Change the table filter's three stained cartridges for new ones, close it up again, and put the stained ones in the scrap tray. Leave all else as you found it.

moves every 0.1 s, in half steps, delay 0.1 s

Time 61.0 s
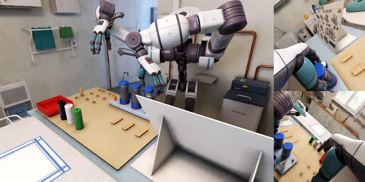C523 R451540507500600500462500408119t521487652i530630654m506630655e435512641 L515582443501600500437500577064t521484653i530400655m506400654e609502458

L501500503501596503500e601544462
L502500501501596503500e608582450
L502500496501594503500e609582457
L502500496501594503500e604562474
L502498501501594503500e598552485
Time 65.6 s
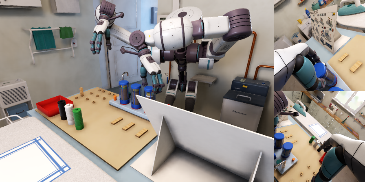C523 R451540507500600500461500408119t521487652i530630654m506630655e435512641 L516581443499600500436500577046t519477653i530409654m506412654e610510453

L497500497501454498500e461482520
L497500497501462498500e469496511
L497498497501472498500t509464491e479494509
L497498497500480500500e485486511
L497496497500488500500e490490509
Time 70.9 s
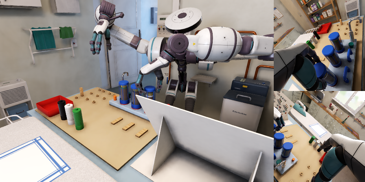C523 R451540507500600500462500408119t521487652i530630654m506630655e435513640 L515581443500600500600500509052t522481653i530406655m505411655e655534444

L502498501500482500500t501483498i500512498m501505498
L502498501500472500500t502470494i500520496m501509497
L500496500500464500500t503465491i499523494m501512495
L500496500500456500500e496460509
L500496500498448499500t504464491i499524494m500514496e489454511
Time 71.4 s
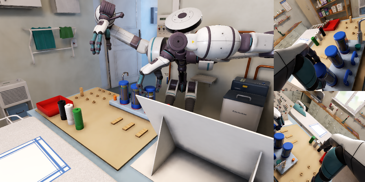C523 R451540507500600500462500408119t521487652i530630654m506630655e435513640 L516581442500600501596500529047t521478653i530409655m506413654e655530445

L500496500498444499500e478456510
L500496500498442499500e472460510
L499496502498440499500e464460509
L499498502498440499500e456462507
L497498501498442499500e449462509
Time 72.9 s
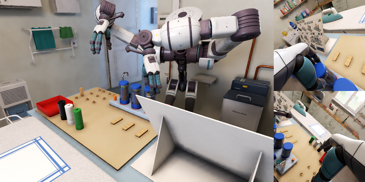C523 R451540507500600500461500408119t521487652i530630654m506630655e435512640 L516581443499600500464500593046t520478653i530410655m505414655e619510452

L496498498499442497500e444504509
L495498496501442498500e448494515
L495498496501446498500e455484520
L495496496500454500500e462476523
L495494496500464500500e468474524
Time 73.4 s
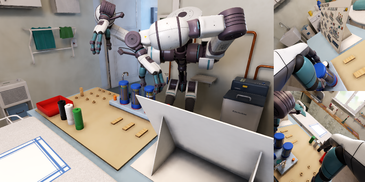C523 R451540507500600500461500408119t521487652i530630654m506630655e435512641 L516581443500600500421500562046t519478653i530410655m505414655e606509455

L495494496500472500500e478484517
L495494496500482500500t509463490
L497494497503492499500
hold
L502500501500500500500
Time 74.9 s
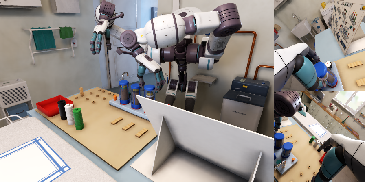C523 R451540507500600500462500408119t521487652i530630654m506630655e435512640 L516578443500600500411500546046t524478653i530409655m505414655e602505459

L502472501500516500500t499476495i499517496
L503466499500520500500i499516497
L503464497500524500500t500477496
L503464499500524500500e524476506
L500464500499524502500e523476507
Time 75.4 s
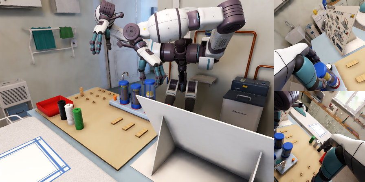C523 R451540507500600500462500408119t521487652i530630654m506630655e435513640 L516571443500600500421500561047t522478653i530409655m505414655e606501459

L499464502499524502500e521480507
L500466500500524500500
L499462497500524500500
L501464498500524500500
L501464498500522500500
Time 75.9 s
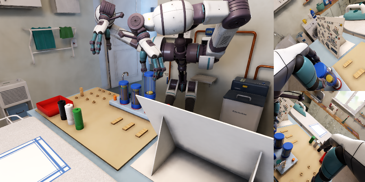C523 R451540507500600500462500408119t521487652i530630654m506630655e435512641 L516561443500600500437500578047t522478653i530409655m505414655e612496461

L501464498500524500500
L500464500499524502500
L500464500499524502500e526484506
L500464500500524500500e525484508
L503466497500524500500t499477495i500515497m501507498
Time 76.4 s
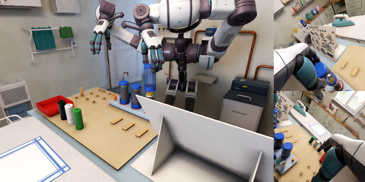C523 R451540507500600500462500408119t521487652i530630654m506630655e435512641 L516551442500600500456500590047t522478653i530409655m505414655e619492462

L512472492500522500500
L526482479499522502500
L544494462501524503500
L558502451502526501500
L565508445500526500500e589552468
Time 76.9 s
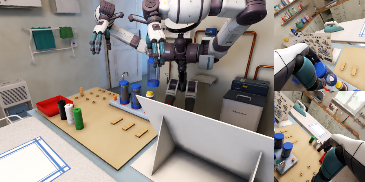C523 R451540507500600500462500408119t521487652i530630654m506630655e435512641 L522545438500600500478500597047t521478653i530409655m506413655e631493460

L570508443500526500500
L571506441500528500500e596556478
L571502441499528502500t502477496e592568478
L571502441501526503500
L569506440502526501500
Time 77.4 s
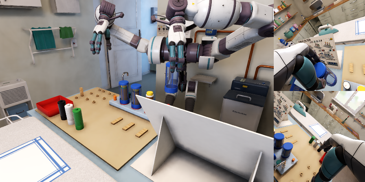C523 R451540507500600500462500408119t521487652i530630654m506630655e435512641 L540547422500600499504501600047t521478653i530409655m506413655e656508453

L565508445500526500500e572566494
L565510445500526500500
L568510442500526500500
L570504443499528502500
L571504445499528502500
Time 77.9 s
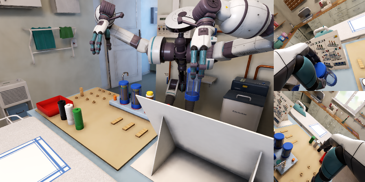C523 R451540507500600500462500408119t521487652i530630654m506630655e435512641 L559549406500600500529500596047t521478653i530409655m506413655e676524453

L570502447500526500500e558530518
L570506447500526500500e551524519
L565512449500528500500e547528518
L561520454500526500500t503477496e539532514
L549526462499522502500e530528511
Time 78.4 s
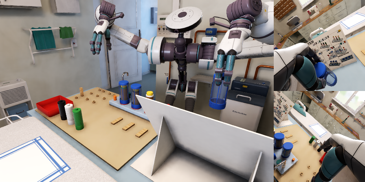C523 R451540507500600500462500408119t521487652i530630654m506630655e435512641 L578551391500600500553500585047t521478653i530409655m506413655e692533457

L536534472500516500500
L526536480500510500500
L520544484
L514550488
L509556495
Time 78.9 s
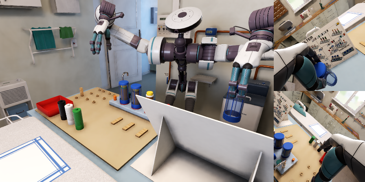C523 R451540507500600500462500408119t521487652i530630654m506630655e435512641 L587561384500600500564500577047t522478653i530409655m506414655e698540459

L505560498e515520506
L501562498e513516505
L498564499
L497564501
L500562500
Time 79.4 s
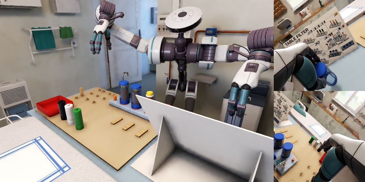C523 R451540507500600500462500408119t521487652i530630654m506630655e435512641 L588577383500600500564500577047t522478653i530409655m506414655e701546460

L499550497
L498536499
L498526504
L498520504e502500501
L499520502
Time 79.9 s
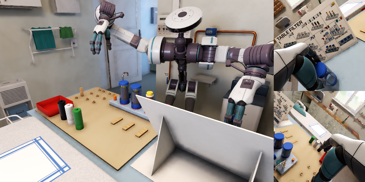C523 R451540507500600500462500408119t521487652i530630654m506630655e435512641 L588590383500600500564500577047t522478653i530409655m506414655e702551461

L500516500
L500512500
L502508501
hold
hold
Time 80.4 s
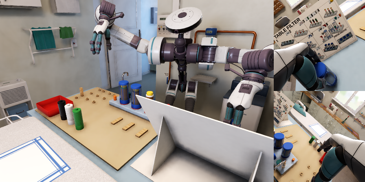C523 R451540507500600500462500408119t521487652i530630654m506630655e435513640 L588594383500600500564500577047t522478653i530409655m506414655e703552461

L500502500t501479496i499514497m500506498
Lt501491499i499506499m500503499
Lt500501500i500499500m501500500
Lm500499500
Lm500499500
Lt500501500i500499500m500499500
Lt500502500i500498500m500498500
Lt500505500i500495500m500493500
Lt500507500i500492500m500486500
Lt499508500i499490500m500486500
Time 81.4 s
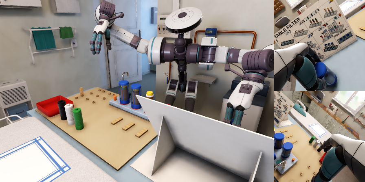C523 R451540507500600500462500408119t521487652i530630654m506630655e435513640 L588594383500600500564500577055t522482653i531405655m506409655e703552461

Li499494500
Lt500502500
Lt500499500
Lt500499500
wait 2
R498500499 L500494500
R494500500 L498486499
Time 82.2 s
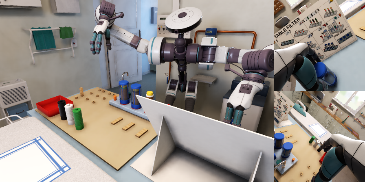C523 R451540507500600500462500408119t521487652i530630654m506630655e435513640 L588594383500600500564500577073t521489653i530396655m505396655e703552461

R487500499 L498472499
R482500497 L499460502
R477500497 L499446502
R474500495 L497440503e493474497
R467500495 L495440507e492472499
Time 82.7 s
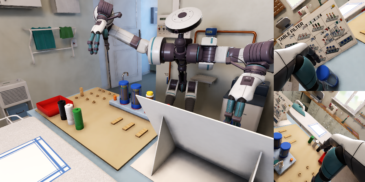C523 R447540506500600500462500408119t521487652i530630654m506630655e435514640 L588585383500600500564500577073t521489653i530396655m506396655e702550461

R461500494 L491446511500502500500e491480496
R458502496 L480458516500504500500e487484495
R457500493 L470464520500508500500
R457502493 L460474533501512498500
R457500495 L448478545500516500500
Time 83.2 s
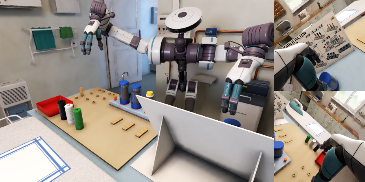C523 R437540505500600500462500408119t521487652i530630654m506630655e433516639 L584572387500600500566500575073t521489653i530396655m506395655e699544459

R456500497 L439492552500518500500e475488487
R456498497 L430498553502520501500
R454498496 L429500555502520501500
R457500495 L430498557500518500500
R458502496 L432498558500518500500e464490483
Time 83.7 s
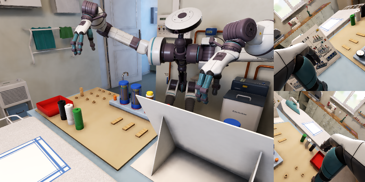C523 R425540503500600500462500408119t521487652i530630654m506630655e432518638 L567569401500600500578500562073t521489653i530396655m506395655e692542455

R460502498 L429498559502520501500e460490481
R460502498 L429498555502518501500e456492481
R461502494 L430500553502518501500e454494481
R464502493 L430500553500520500500e451494482
R470494494 L428488557499520502500e451486483
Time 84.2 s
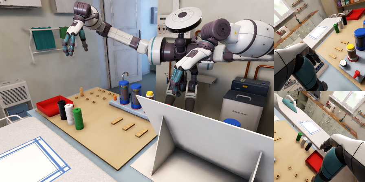C523 R413541503500600500462501408119t521487652i530630654m506630655e431518636 L548569416501600500588499548073t521489653i530396655m506395655e680540450

R475504498 L431498560502518501500e447496482
R479498498 L427494560501518503500e446492484
R486504498 L427500560500518500500e440494483
R490500498 L428496558500520500500e435492485
L429498559502520501500e436496486
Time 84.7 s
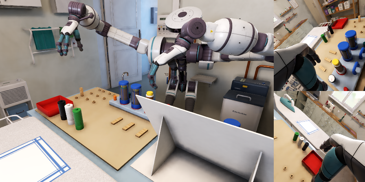C523 R407540501500600500462500408119t521487652i530630654m506630654e431517635 L528567432500600500595500531073t521489653i530396655m506395655e664537445

L431500560502518501500e436496488
L429494559499518502500e434490492
L433502556500518500500e434498492
L436500549500518500500e438502493
L443500543499516502500e445500496
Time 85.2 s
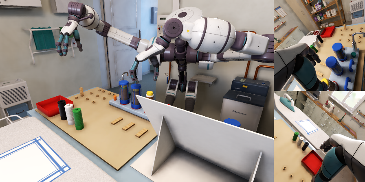C523 R406540502500600500462500408119t521487652i530630654m506630654e431517634 L509567449501600500599499514073t521489653i530396655m506395655e646535443

L460514533502512501500e460508496
L473514523502508501500
L486522513
L495534507
L499536502499500502500
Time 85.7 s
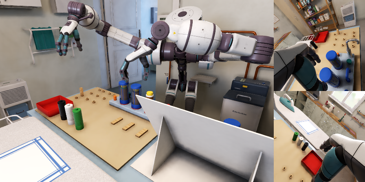C523 R406540501500600500462500408119t521487652i530630654m506630654e431516635 L498570457501600500600499504073t521489653i530396655m506395655e635536442

L502540501
L502540501e503516497
L500534500e505512498
L500526500e501512498
L498516499e498506499
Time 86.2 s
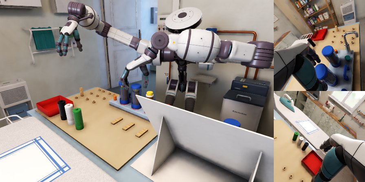C523 R406540501500600500462500408119t521487652i530630654m506630654e431517634 L498581457500600500600500504073t521489653i530396655m506395655e636541441

L500512500
hold
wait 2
Lt500497500i500503500m500504500
Lt500495500i500504500m500506500
Li500504500
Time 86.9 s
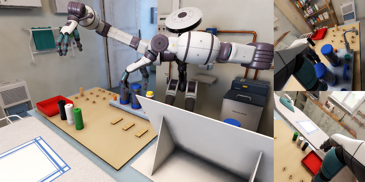C523 R406540501500600500462500408119t521487652i530630654m506630654e431517634 L498583457500600500600500504072t521488653i530396655m506396655e637542441

Lt500496500i500505500m500506500
Lt500496500i500505500m500506500
Lt500496500i500505500m500506500
Lt500496500i500505500m500506500
Lt500496500i500506500m500506500
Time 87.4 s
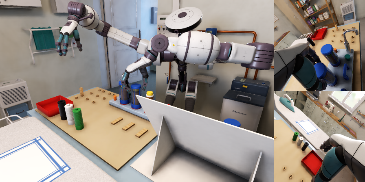C523 R406540501500600500462500408119t521487652i530630654m506630654e431517634 L498583457500600500600500504056t522482653i530404655m506406655e637542441

Lt500496500i500506500m500506500
Lt500501500i500501500m500506500
L500500500500496500500t500499499i500503499m500501499
L500500500500488500500t500488498i500509498m500503498
L502500501500480500500t501476496i500515497m500506497
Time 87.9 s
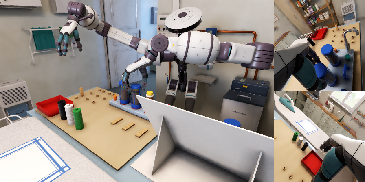C523 R406540501500600500462500408119t521487652i530630654m506630654e431517634 L498583457500600500600500505051t522481653i530407655m506413655e636542441

L502498501500470500500t503470494i500519496m501509497
L503498499500460500500m501510497
L502500501500452500500t506471494i499520496m500511497e492462508
L500500500498444499500m500511497e481456509
L499500502498438499500e470458509
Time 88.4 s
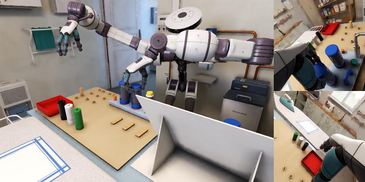C523 R406540501500600500462500408119t521487652i530630654m506630654e431517634 L498583457500600501593500536047t520478653i531409655m506413654e636536442

L499500502500436500500e460458512
L497500501500436500500
L497500501499436497500
L497502501499436497500
L497502503499436497500e432468517
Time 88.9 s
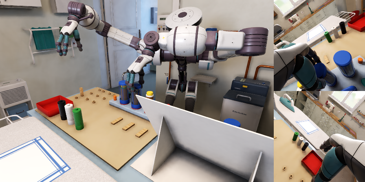C523 R407540501500600500462500408119t521487652i530630654m506630654e431517634 L499583457499600501557500582047t520479653i530410655m506414654e626527445

L497502503499436497500e429470520
L496502500499436497500e428476522
L496502500499436497500t507470493e428484522
L496502500499436497500e430484522
L496502500499436497500e432464532
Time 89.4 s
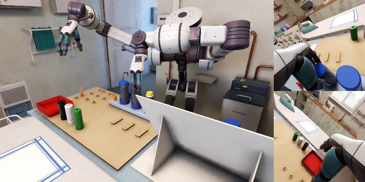C523 R407540501500600500462500408119t521487652i530630654m506630654e431517634 L499583457499600500500500600047t519479653i530410655m505414654e609520449

L494504500501436498500e434458537
L494502500501434498500e437456541
L494502498501434498500t508470493m501509497e441466538
L494502498501436498500e444466541
L494502498501438498500e448476535
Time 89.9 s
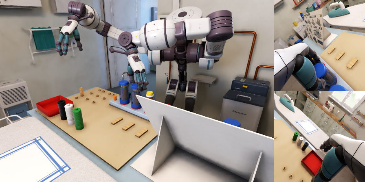C523 R407540502500600500461500408119t521487652i530630654m506630654e431517635 L499583457499600500442500582047t519479653i530410655m505414654e593511458

L493502497501442498500e455486529
L493502495501448498500e463496521
L493500495500456500500t509470494e474508511
L494500493502466501500
L494500493502474501500
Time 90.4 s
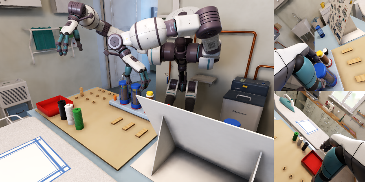C523 R406540502500600500461500408119t521487652i530630654m506630654e431517635 L499583458500600499410501543047t520478653i530409655m505413654e583507465

L493500495502484501500
hold
L494500493500498500500
hold
hold
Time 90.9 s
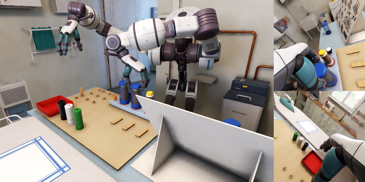C523 R407540502500600500462500408119t521487652i530630654m506630654e431517635 L499582458500600499405501531047t520478653i530409655m505413654e581509465

Lt505485498i499511498m500505499
Lt500501500i500501500m500501500
Li500499500m500499500
hold
Lt501500500
L498502499t501501500i500499500m501500499
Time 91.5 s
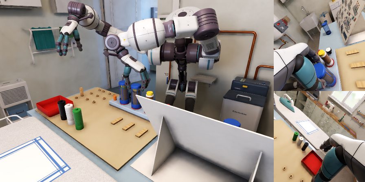C523 R406540501500600500462500408119t521487652i530630654m506630654e431517635 L498582457500600499405501530051t519479653i530407655m505409655e581509465

Lt501505500i500495500m501497499
Lt502508500i500492499m501490499
Lt501505500i500494499m501489499
Lt501501500i500498500m500494500
Lm500499500
Lt500498500
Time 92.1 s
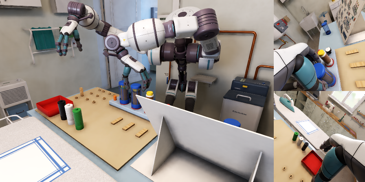C523 R406540501500600500462500408119t521487652i530630654m506630654e431517635 L498583457500600499405500531066t521485653i530400655m506399654e581509465

L500500500500508500500t500499500m500501500
L501500503500520500500
L501500503500536500500e515468511
L501500503502552501500e523458512
L501498503500566500500e538470498
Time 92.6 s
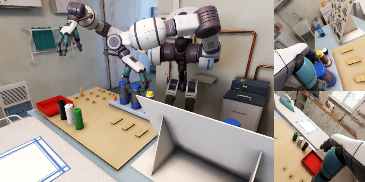C523 R406540501500600500462500408119t521487652i530630654m506630654e431517635 L498583457500600500413500549064t521484653i530400655m506400654e583506466

L502500501500578500500e555494478
L501500498499586502500e567500470
L501502498501588503500e575498471
L500498500501586503500e581514463
L502500501499586502500e588554441
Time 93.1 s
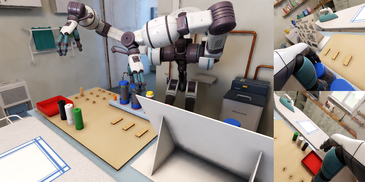C523 R406540501500600500462500408119t521487652i530630654m506630654e431517634 L498583457501600500472500596064t521484653i530400655m506400654e597503461

L501500498501588503500e593562444
L502502496501588503500e594548457
L503500499501586503500e592542467
L501498503501586503500e590544471
L502502501503586503500e583552474
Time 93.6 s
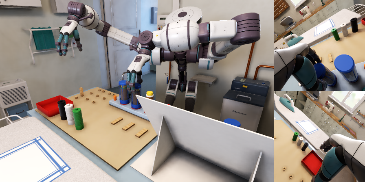C523 R406540501500600500462500408119t521487652i530630654m506630654e431517635 L498583458501600499551500586064t521484653i530400655m506400654e620514450

L501500498503584503500e573554476
L501502498504582502500e559556479
L501500498504578502500e542556483
L501500498504570502500e526556485
L499498497503554503500e514546488
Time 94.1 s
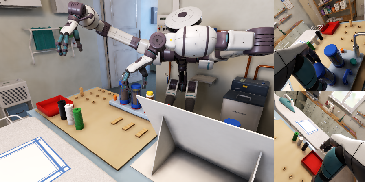C523 R406540501500600500462500408119t521487652i530630654m506630654e431517635 L499583458501600499597499526064t521484653i530400655m506400654e636527444

L499498497503538503500
L501500498502520501500
hold
hold
Lt500498500i500502499m500501500
Lt500495500i500505499m500505500
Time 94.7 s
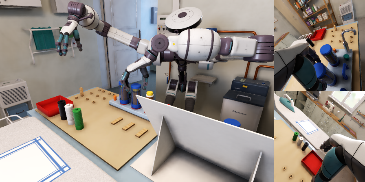C523 R406540501500600500462500408119t521487652i530630654m506630654e431517634 L498583458500600500600500502064t521484653i530400655m506400654e638535442

Li500505500
Lt500496500i500504500m500505500
Lt500496500i500504500m500504500
Lt500496500i500505500m500504500
Lt500501500i500499500m500504500
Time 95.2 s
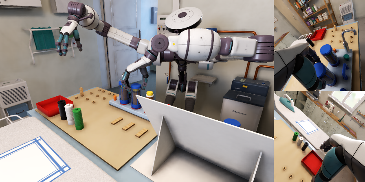C523 R406540501500600500462500408119t521487652i530630654m506630654e431517634 L498583458500600500600500502052t522479653i530406654m506407654e638535442

L500500500500492500500i500499500m500504500
L500500500500484500500m500501500
L500500500500476500500t501489499i500507499m500502499
L500500500500466500500t501478497i500514498m500506499
L502500501500456500500t502471494i499519497m500509498e493460510
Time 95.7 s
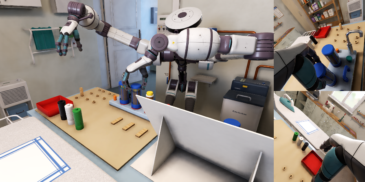C523 R406540501500600500462500408119t521487652i530630654m506630654e431517634 L498583458500600500599500517050t521478653i530407654m506409654e638532443

L500500500500450500500e488454512
L500500500500444500500t503472493i499520496m500511497e477454514
L500500500498440499500e466458514
L500500500498438499500e459458515
L500500500498436499500e449460518
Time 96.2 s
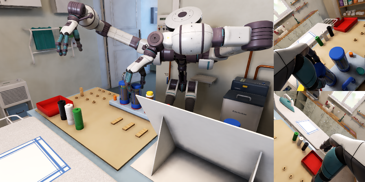C523 R406540501500600500462500408119t521487652i530630654m506630654e431517635 L499583458499600500578500563047t521476653i530408655m505410654e633522446

L498500499499436497500e442462519
L497500501499438497500e438464519
L498500499499438497500e435468520
L500500500501438498500e434472522
L500500500501438498500e432478523
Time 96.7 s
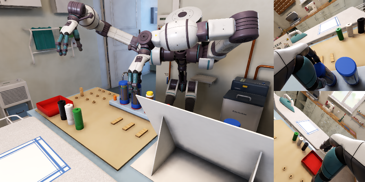C523 R406540501500600500462500408119t521487652i530630654m506630654e431517634 L499583458499600500529500596047t521477653i530408655m505411654e619512451

L498500499499438497500e432484523
L497500501499436497500e430490522
L497500501501436498500e432494521
L498500499501438498500e437498521
L498500499501438498500e440504518
